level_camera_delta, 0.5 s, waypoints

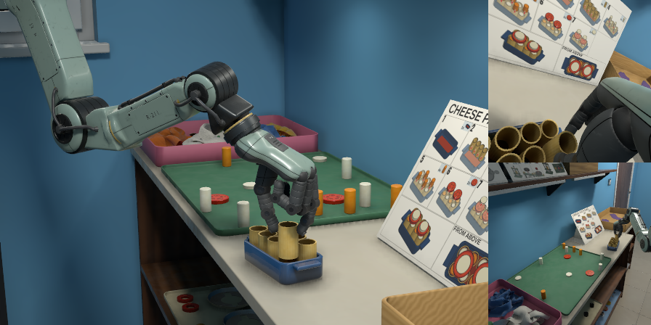R 66 400 1257, 0 100 -1, 94 0 -33, 15, tips 19 32 148, 20 79 150, 8 54 75, -13 52 67. Base. Camera 501, 0 23 97, 100 2 0

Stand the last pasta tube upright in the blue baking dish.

R500508499500500500486t501509498i501490498m500499501r500500500
